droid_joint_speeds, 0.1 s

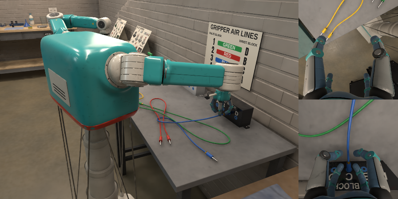R joints 71 53 -79 78 83 -73 16, 549 -309 63, 9 -3 -100, 90 42 6, 38, tips 0 -26 123, 26 0 123, 0 25 123, -25 0 123. L joints 50 99 -39 136 -75 88 -36, 295 365 227, 0 0 -100, 0 -100 0, 126, tips 0 73 123, 73 0 123, 0 -73 123, -73 0 123. Torso joints 531. Base. Camera -374 -835 614, 58 69 -44, 77 -64 0

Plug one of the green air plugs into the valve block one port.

[0.15, 0.72, 0.20, 1.00, 0.25, -0.40, 0.28, 0.70, 0.000, 0.000, 0.000, 0.000, 0.000, 0.000, 0.000, 0.000, 0.000, 0.000, 0.000, 0.000, 0.00, 0.00, 0.00, 0.00, 0.00, 0.00, 0.00, 0.00, 0.000, 0.000, 0.000, 0.000, 0.000, 0.000, 0.000, 0.000, 0.000, 0.000, 0.000, 0.000, 0.000, 0.000, 0.000, 0.00]
